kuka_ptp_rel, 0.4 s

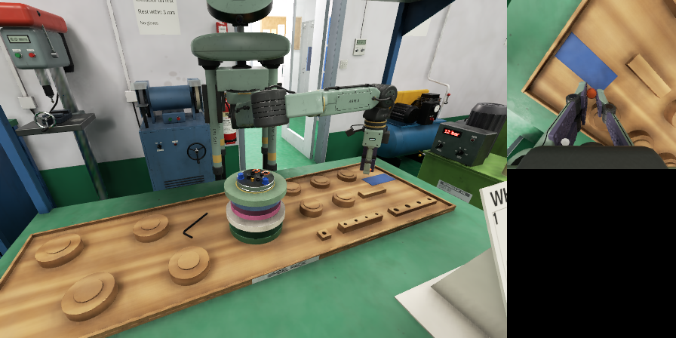R joints -4 105 -86 105 104 -88 51, 482 422 48, 1 4 -100, 86 -51 -1, 14. Torso joints 617. Base. Camera 1175 -23 418, -89 6 -45, 7 100 -1

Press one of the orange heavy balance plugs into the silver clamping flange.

PTP_REL {A1 2.09, A2 -0.02, A3 -1.95, A4 -10.20, A5 14.00, A6 -5.92, A7 19.89}
GRIP(0.1)
SET_torso({t1 -0.8})
